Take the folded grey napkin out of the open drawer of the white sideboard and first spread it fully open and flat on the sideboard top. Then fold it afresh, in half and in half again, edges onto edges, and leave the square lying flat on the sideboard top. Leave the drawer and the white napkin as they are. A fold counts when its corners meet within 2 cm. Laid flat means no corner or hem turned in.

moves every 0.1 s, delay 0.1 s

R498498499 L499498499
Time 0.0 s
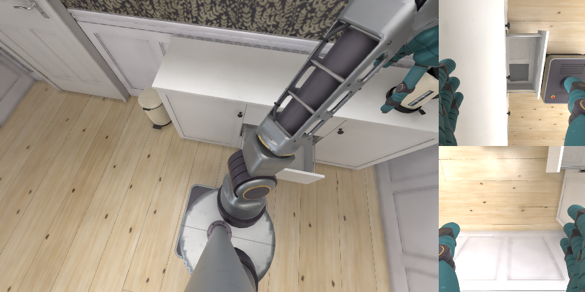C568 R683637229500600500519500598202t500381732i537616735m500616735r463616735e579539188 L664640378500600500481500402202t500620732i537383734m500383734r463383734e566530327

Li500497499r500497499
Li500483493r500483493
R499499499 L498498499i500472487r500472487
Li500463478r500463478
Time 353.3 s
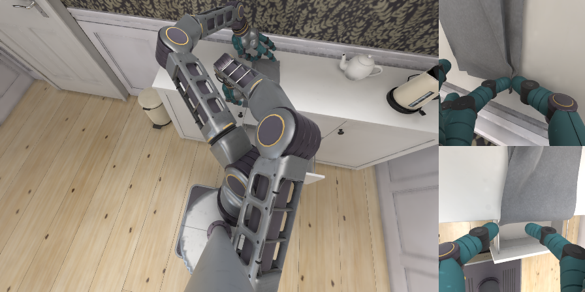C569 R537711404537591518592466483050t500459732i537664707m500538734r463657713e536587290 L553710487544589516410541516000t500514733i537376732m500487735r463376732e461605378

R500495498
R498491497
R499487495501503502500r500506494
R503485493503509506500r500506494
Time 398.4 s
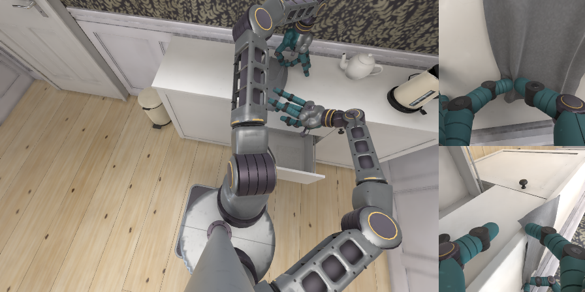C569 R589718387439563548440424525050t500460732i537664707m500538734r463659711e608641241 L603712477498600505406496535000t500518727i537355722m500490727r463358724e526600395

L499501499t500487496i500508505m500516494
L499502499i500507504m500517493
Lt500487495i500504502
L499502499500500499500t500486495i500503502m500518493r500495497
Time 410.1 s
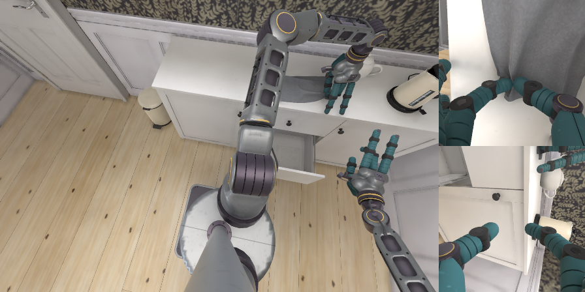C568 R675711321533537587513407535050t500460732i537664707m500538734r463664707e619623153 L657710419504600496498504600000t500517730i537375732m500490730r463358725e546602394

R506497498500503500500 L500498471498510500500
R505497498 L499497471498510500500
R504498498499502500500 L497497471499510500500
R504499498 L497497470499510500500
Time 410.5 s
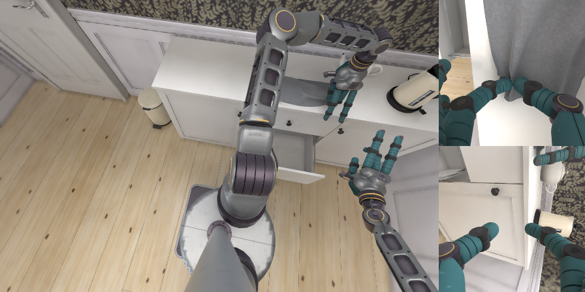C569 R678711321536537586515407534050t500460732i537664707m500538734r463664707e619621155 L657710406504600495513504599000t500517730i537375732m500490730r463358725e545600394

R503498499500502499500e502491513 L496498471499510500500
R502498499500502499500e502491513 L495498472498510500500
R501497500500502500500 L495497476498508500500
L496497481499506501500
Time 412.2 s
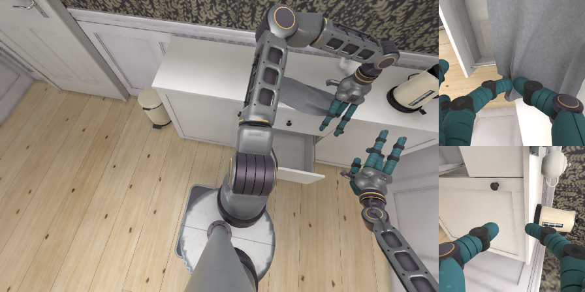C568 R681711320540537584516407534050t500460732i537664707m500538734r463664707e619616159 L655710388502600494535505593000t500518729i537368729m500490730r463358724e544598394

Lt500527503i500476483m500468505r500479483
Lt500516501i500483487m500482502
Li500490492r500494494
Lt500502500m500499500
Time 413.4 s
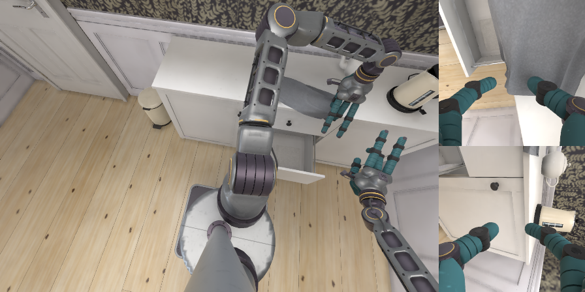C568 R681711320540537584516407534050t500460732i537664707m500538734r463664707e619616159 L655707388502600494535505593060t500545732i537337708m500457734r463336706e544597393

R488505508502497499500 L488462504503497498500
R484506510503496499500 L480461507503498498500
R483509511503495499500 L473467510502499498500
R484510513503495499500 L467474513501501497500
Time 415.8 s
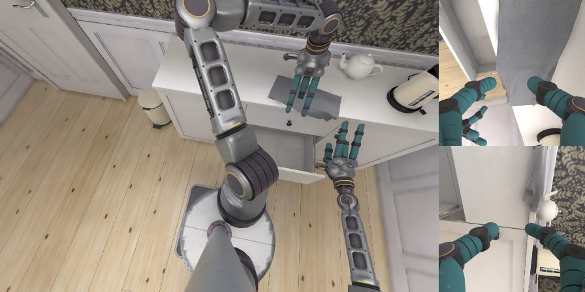C568 R660728347518524596504403524050t500460732i537664707m500538734r463664707e612678161 L607682405521598500538492592060t500545732i537337708m500457734r463336706e480580381

hold
R495496505502502500500t500495500m500504500 L499498499
R491494511504505499500t500490500m500510500
R486493519506508498500
R485492524508510497500
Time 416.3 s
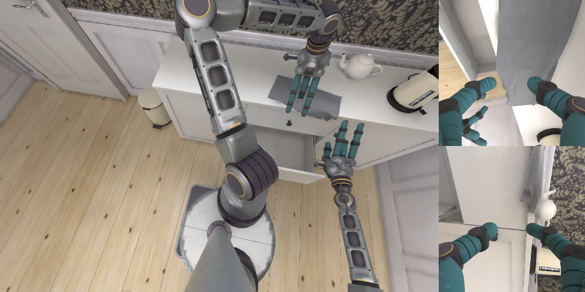C568 R658727350520521596504402521058t500456732i537664707m500542734r463664707e613676163 L607682406521598500538492592060t500545732i537337708m500457734r463336706e480580381

R484492527508510497500
R486492528508509497500e503502539
R487492529507507498500e505493544
R489492528505506498500e506486547
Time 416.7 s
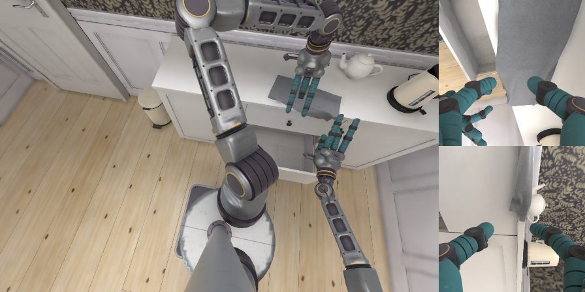C568 R653723361534508594503400508070t500450732i537664707m500548734r463664707e616673176 L607682405521598500538492592060t500545732i537337708m500457734r463336706e480580380

R493492524503505498500e505483543
R494494520502503498500e503485537
R496495514502502498500e500493526
R497496508
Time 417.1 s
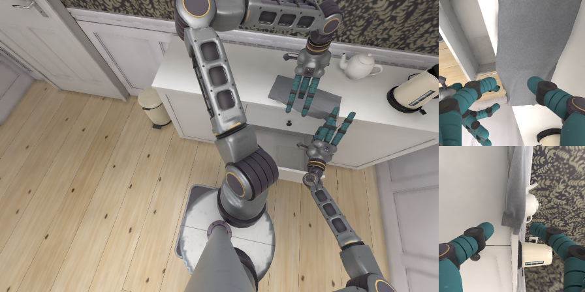C569 R650721371540501592501400501070t500450732i537664707m500548734r463664707e618668193 L607682405521598500538492592060t500545732i537337708m500457734r463336706e480580380

R498497503
R499497500500501500500
L499498499
R498498500
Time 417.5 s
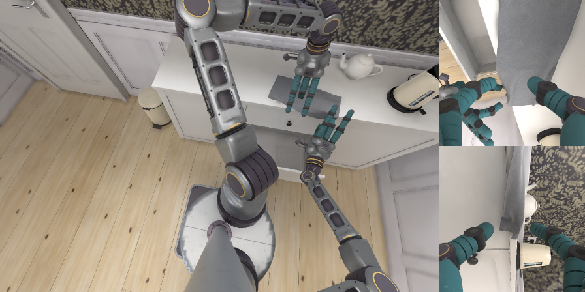C569 R650721373541500591500400500070t500450732i537664707m500548734r463664707e617668196 L607682405521598500538492592060t500545732i537337708m500457734r463336706e480580380

R499498501
R502498506
R505498512e500492519
R507498515e501484527
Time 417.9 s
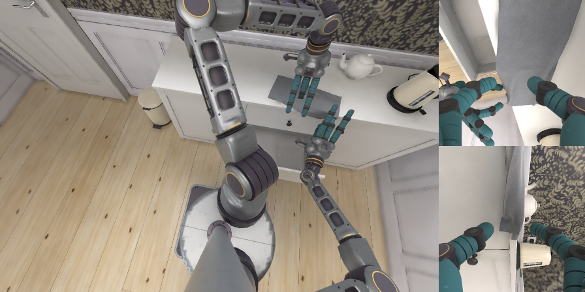C569 R650720375542500591500400500070t500450732i537664707m500548734r463664707e617668197 L607682405521598500538492592060t500545732i537337708m500457734r463336706e480580380

R508497515e500487524
R508496512
R507496509
R504496505
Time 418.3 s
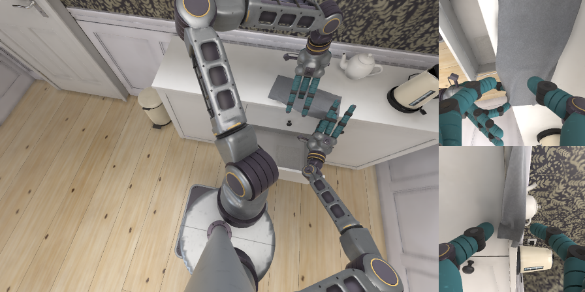C569 R654720381541499591500400499070t500450732i537664707m500548734r463664707e617664206 L607682405521598500538492592060t500545732i537337708m500457734r463336706e480580380

R503495505
Rt500499501
hold
hold
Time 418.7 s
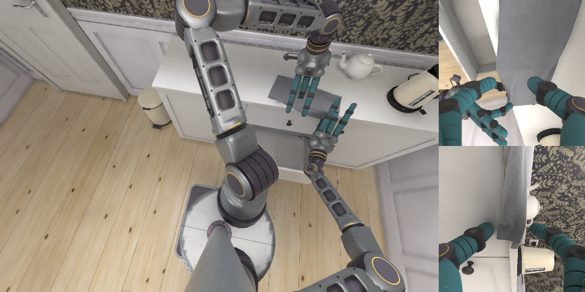C568 R655720382541502591501400502069t500450731i537664707m500548734r463664707e618662207 L607681405521598500538492592060t500545732i537337708m500457734r463336706e481580381

Rt500498501
R502496503
R502497500
R503498496
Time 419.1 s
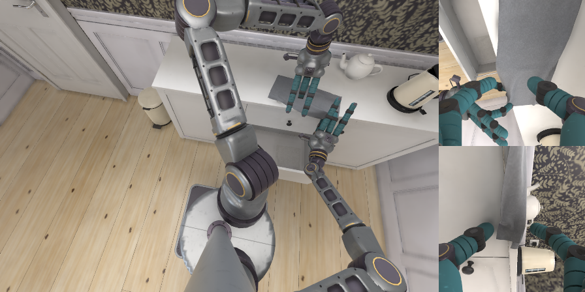C568 R655720382541502591501400502070t500450731i537664707m500548734r463664707e618661207 L607681405521598500538492592060t500545732i537337708m500457734r463336706e481580381

R503498496t500499501
R502497497
R500494498t500501500
R500492498
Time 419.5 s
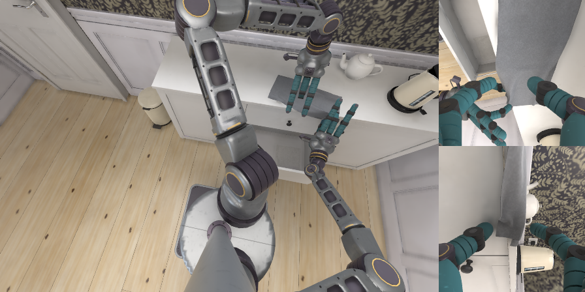C569 R656720381541501591500400501072t500448732i537664707m500548734r463664707e617663206 L607682405521598500538492592060t500545732i537337708m500457734r463336706e480580380

R499492499
R499492499
R498492499
R499492499
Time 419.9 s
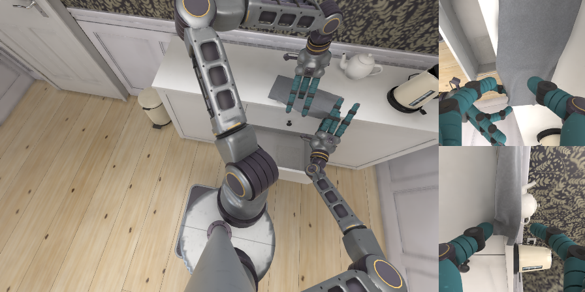C569 R656717381542500591500400500071t500449732i537664707m500548734r463664707e618661205 L607682405521598500538492592060t500545732i537337708m500457734r463336706e480580380

R498492499
R498492499
R498494499
R499496499
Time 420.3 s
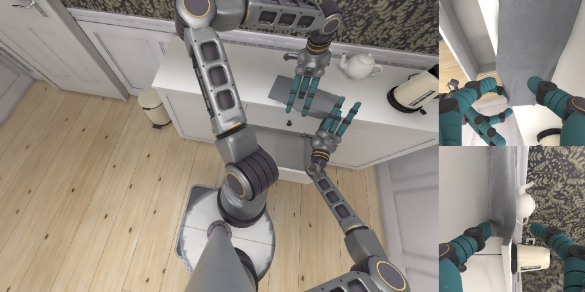C569 R656715381542500591500400500071t500449732i537664707m500548734r463664707e618660204 L607682405521598500538492592060t500545732i537337708m500457734r463336706e480580380

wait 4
R500498498
hold
hold
hold
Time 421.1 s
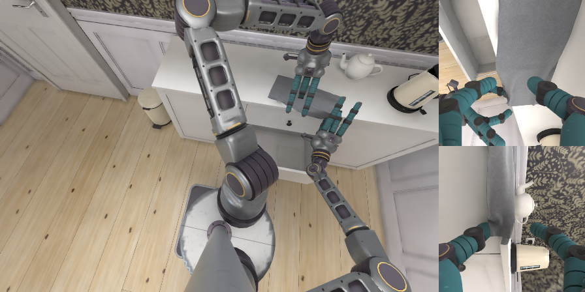C569 R656714380542500591500400500071t500449732i537664707m500548734r463664707e619660204 L607682405521598500538492592060t500545732i537337708m500457734r463336706e480580380

hold
R498498498t500506500m500495500
R497498497t500512500m500489500
R496498495t500513500m500488500
R496497495t500513500m500488500
R496496495t500502500m500499500
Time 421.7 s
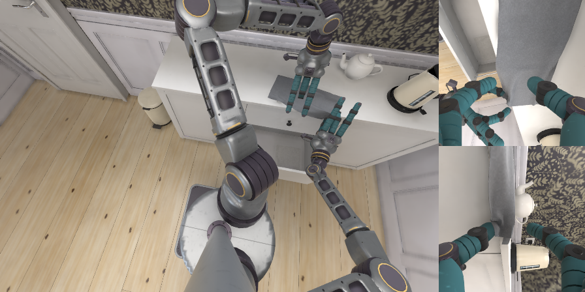C569 R655714379542500591500400500053t500458732i537664707m500539734r463664707e619660203 L607682405521598500538492592060t500545732i537337708m500457734r463336706e480580380

R496496496t500507498i500497502m500491498r500498502
R496496497t500503500i500499500m500498500r500500499
R496496498t500505500i500501499m500496501r500500499
R496495499t500501500m500500501r500501499
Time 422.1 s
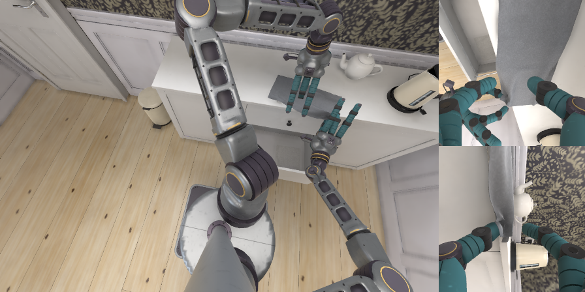C569 R654714378542500591500400500037t500465731i537662708m500531733r463663708e619659201 L607682405521598500538492592060t500545732i537337708m500457734r463336706e480580380

R496495499t500508497i500496504m500487496r500496504
R496495499t500502500i500500501m500498500r500501500
R497496499t500504499i500498502m500494498r500498502
R498496499t500498502i500502498m500505502r500502498
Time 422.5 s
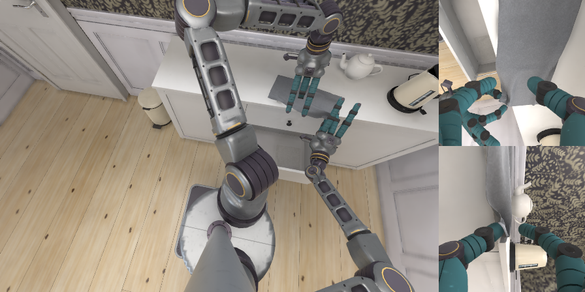C569 R653713377542500591500400500025t500471730i537662709m500524732r463662709e619658201 L607682405521598500538492592060t500545732i537337708m500457734r463336706e480580380

R498496499t500498501
Ri500504496r500502498
R499497500i500505495
hold
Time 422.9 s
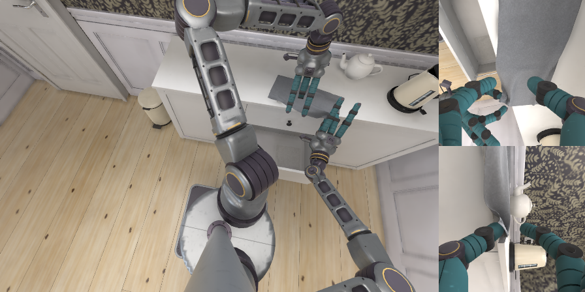C569 R652712377542500591500400500031t500469732i537660710m500528734r463664707e620658201 L607682405521598500538492592060t500545732i537337708m500457734r463336706e480580380

hold
hold
R499496498t500502500i500504496m500498500e500497503
R499495498t500505500m500496500
R499493499i500504496m500495500
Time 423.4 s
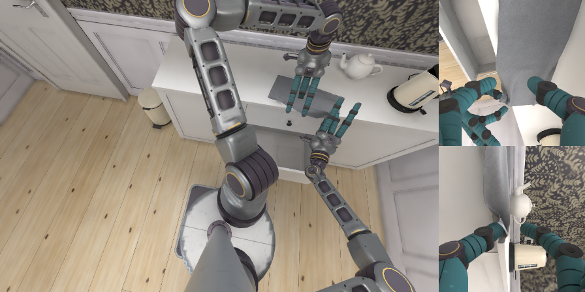C569 R652712377542500591500400500031t500469732i537660710m500529734r463664707e620657201 L607682405521598500538492592060t500545732i537337708m500457734r463336706e480580380

R498494500t500504500m500495500
R499493501m500497499
R500493503t500507498i500501499m500489496r500494505
R500494503t500501500i500505495m500498500r500499500
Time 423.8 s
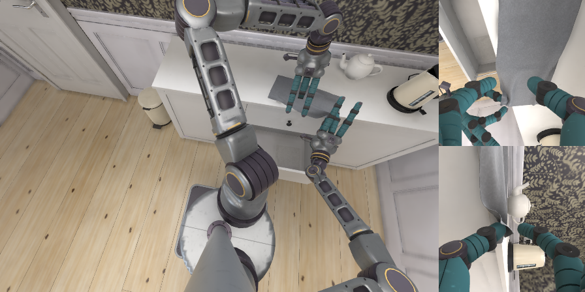C569 R653710378542500591500400500021t500474732i537659711m500523734r463664707e620656201 L607682405521598500538492592060t500545732i537337708m500457734r463336706e480580380

R500495503t500505498i500502498m500493498r500495504
R501496503t500499501i500507494m500504502r500504497
R501496503t500501500i500506495m500500501r500502499
R500497502t500502500i500501499m500497500r500492506
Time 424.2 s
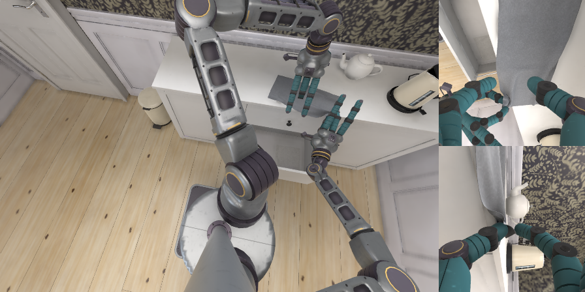C569 R653709379542500591500400500011t500478730i537658713m500517732r463661709e620655202 L607682405521598500538492592060t500545732i537337708m500457734r463336706e480580380

Ri500492507m500496499r500490508
Ri500491507m500498499r500490508
Rt500501500m500501500r500490507
Ri500502498m500500501r500493505
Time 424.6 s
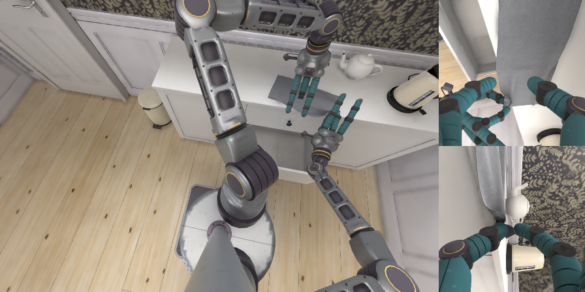C569 R654708380542500591500400500008t500479731i537652717m500516733r463654715e620655203 L607682405521598500538492592060t500545732i537337708m500457734r463336706e480580380

R499499499t500504499m500495498r500495503
R499500498t500508497i500504497m500488495r500493504
R499500498t500510496i500499500m500486494r500489507
R499500498t500508497i500497502r500489506
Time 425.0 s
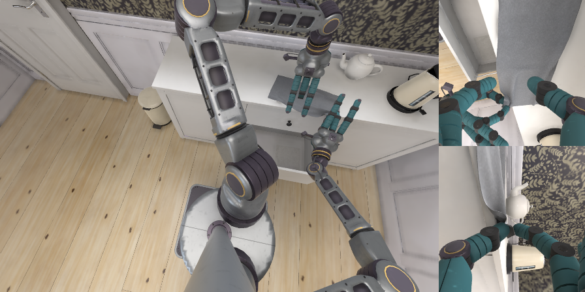C569 R654709380542500591500400500001t500482730i537648720m500511731r463645721e620655203 L607682405521598500538492592060t500545732i537337708m500457734r463336706e480580380

Ri500498501r500489506
R498499498i500501499r500489506
Rr500491505
R499498499i500504497
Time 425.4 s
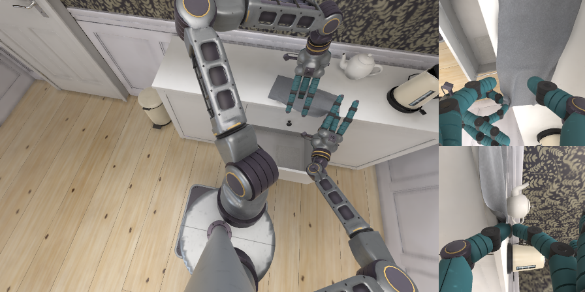C569 R653709379542500591500400500000t500483730i537638727m500510731r463631729e620656202 L607682405521598500538492592060t500545732i537337708m500457734r463336706e480580380

Ri500505497r500497501
Rr500498501
hold
hold
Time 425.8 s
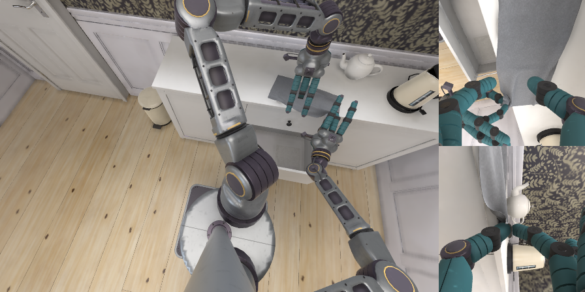C569 R653710379542500591500400500000t500483730i537640726m500510731r463625732e620656202 L607682405521598500538492592060t500545732i537337708m500457734r463336706e480580380

hold
hold
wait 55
R499495500 L493499498502501499500
R498492500 L487500497504501498500
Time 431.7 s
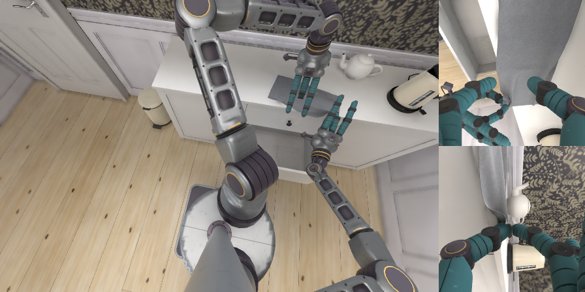C569 R653710379542500591500400500000t500483730i537642724m500510731r463625732e620656202 L607682405521598500538492592060t500545732i537337708m500457734r463336706e480580380

R498488500 L480500494506501497500
R498485500 L476500493507501497500
R498482502 L473502492508501496500e468499481
R498481505 L474503491509501496500e468500480
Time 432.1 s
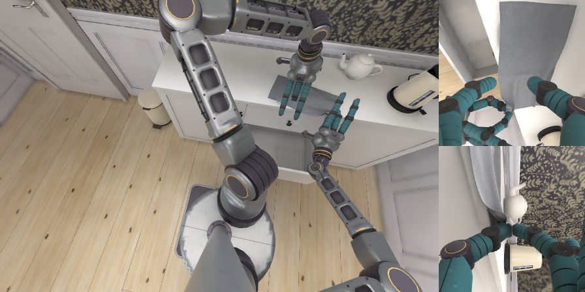C569 R653705380542500591500400500000t500483730i537642724m500510731r463625732e620653202 L598683403525596509539481590060t500545732i537337708m500457734r463336706e471578374

R499478508 L478504490509501497500e474498482
R499476509 L482504490509500498500e482495484
R500476510 L485505490508500498500
R500476512e500481512 L488505490508501498500
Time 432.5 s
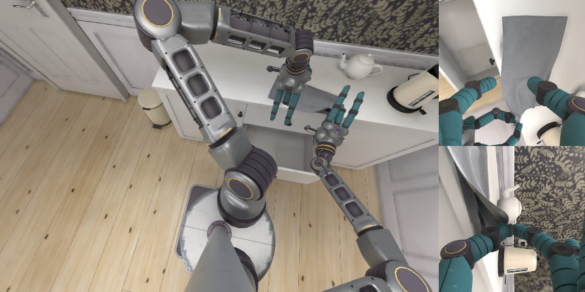C569 R653696384541500591500400500000t500483730i537642724m500510731r463625732e621647204 L590685400530592523538466586060t500545732i537337708m500457734r463336706e458576365

R500477514 L491505492507501498500e495496492
R499479515 L493507494505500499500e498497498
R499478516 L496507496504500499500
R499483516 L496509498503500498500
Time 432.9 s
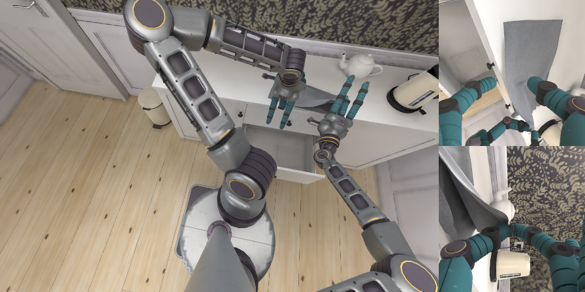C568 R654687390541500591500400500000t500483730i537642724m500510731r463625732e621640210 L587688398533589533537456582060t500545732i537337708m500457734r463336706e454574360

R499484515 L498507499503501498500
R498487511 L498505499502501499500
R498490507 L498502499502500500500
R500492504 L499500499
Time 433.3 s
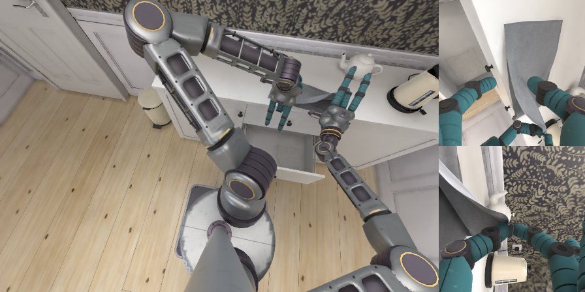C569 R654682396541500591500400500000t500483730i537642724m500510731r463625732e620636215 L587692398535586536537452579060t500545732i537337708m500457734r463336706e453576361

hold
L499499499500500499500
hold
L498498499500500500500
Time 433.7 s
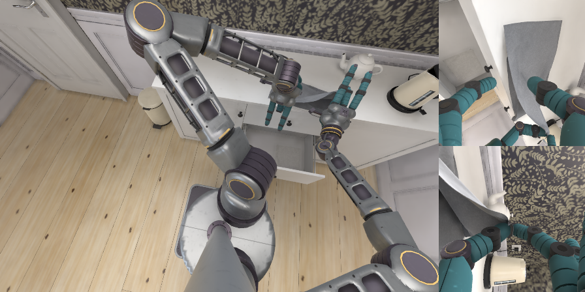C569 R654681397542500591500400500000t500483730i537642724m500510731r463625732e619635216 L587692398535586537536451579060t500545732i537337708m500457734r463336706e453577361

hold
hold
hold
R499497500 L502499500
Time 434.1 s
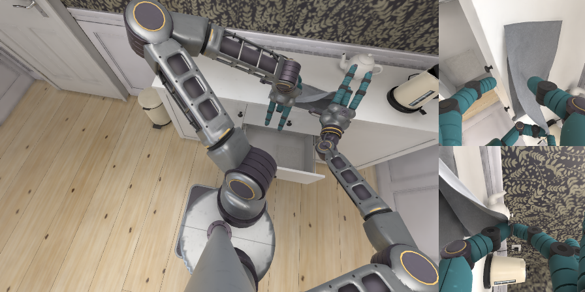C569 R654681397542500591500400500000t500483730i537642724m500510731r463625732e619635216 L587692398535586537537451579060t500545732i537337708m500457734r463336706e453576361

R500497500 L506500501
R502497501 L511501503
R504497501 L514501504
R504497501 L516502504
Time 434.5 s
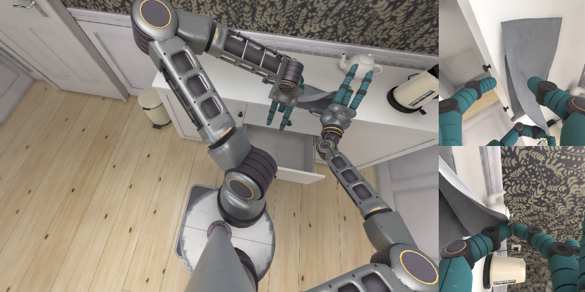C569 R655680398542500591500400500000t500483730i537642724m500510731r463625732e619635216 L591693399535586537537451579060t500545732i537337708m500457734r463336706e456576364

R504497501 L514504504e517508517
R503497501 L513506506
R503496502 L511507506
R502497501 L509506505
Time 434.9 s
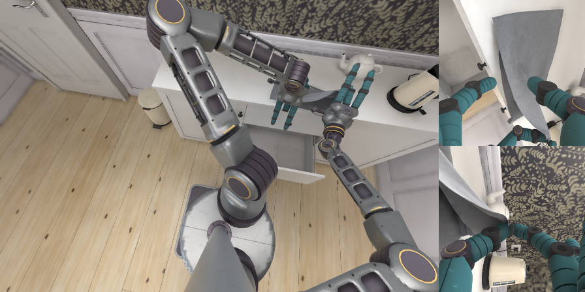C569 R657680399542500591500400500000t500483730i537642724m500510731r463625732e619636217 L597697401535586537537451579060t500545732i537337708m500457734r463336706e463578370

R502497501 L506504504
L504502502
L502501501
R499498499 L500499500
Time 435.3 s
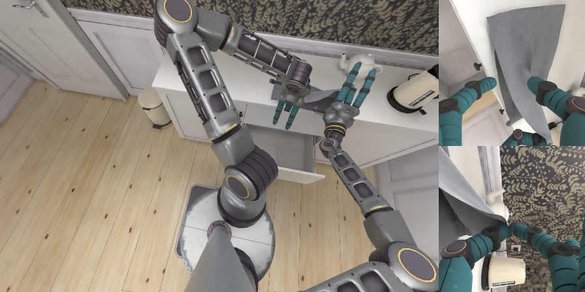C569 R658680399542500591500400500000t500483730i537642724m500510731r463625732e619636217 L600699403535586537537451579060t500545732i537337708m500457734r463336706e467580374

hold
hold
L499498499
R499497499500499500500 Lt500504500m500497500
R499497499500496500500 L502497498501500498500t500509500m500491500
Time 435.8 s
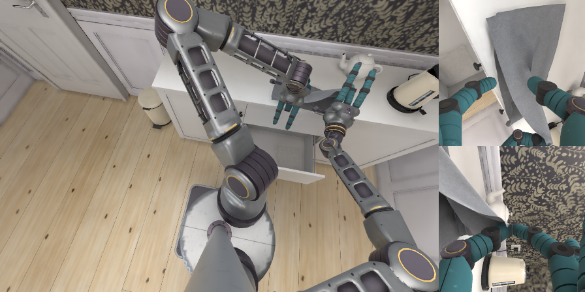C569 R658680399541500591500400500000t500483730i537642724m500510731r463625732e619636217 L601699403535586537537451579060t500545732i537337708m500457734r463336706e468581374

R499497499500493500500 L506495496502500497500t500514500m500486500
R499497498501489500500 L509494493503500496500t500512500m500488500
R498496498501486500500 L511493492503500495500
R499497497500488500500e498552481 L510494494502500496500e500514507
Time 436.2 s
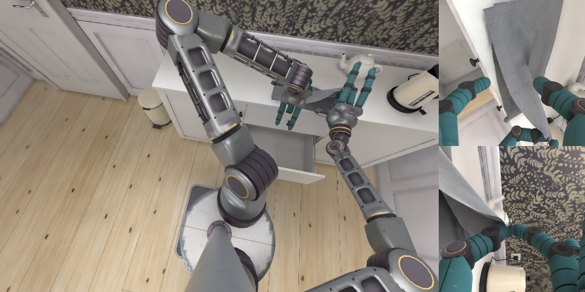C569 R658680400531500595500400500000t500483730i537642724m500510731r463624732e620640213 L604698402539583540534447578085t500558732i537337708m500444734r463336706e468582375

R498497498500492500500 L507496496502501497500e501511506
R499497498501495500500 L505497497e502508505
R503498497501497500500e489553495 L504497498501500498500e503507505
R505503497500498500500e485558498 L504497498501500498500
